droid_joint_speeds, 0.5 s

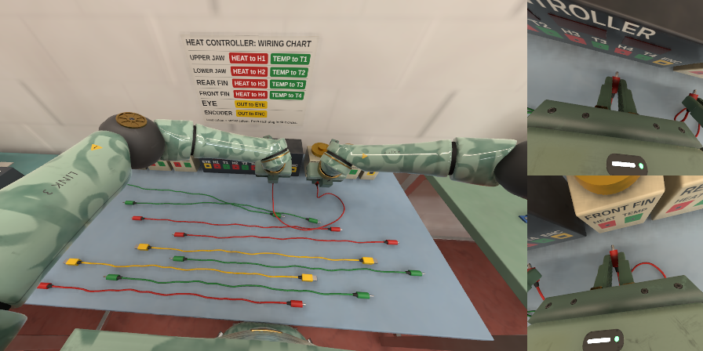R joints 95 32 -114 93 -138 65 -122, 576 -166 52, 43 0 -90, 0 -100 0, 12. L joints 94 4 -114 75 -132 70 -116, 579 -5 56, 43 -2 -90, 1 -100 2, 12. Torso joints 351. Base. Camera 141 5 536, 68 4 -73, 6 -100 0

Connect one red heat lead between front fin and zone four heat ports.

[-0.02, -0.07, 0.03, -0.19, 0.13, -0.05, -0.14, 1.00, -0.05, -0.07, 0.05, -0.29, 0.21, -0.03, -0.30, 1.00, 0.000, 0.000, 0.000, 0.000]
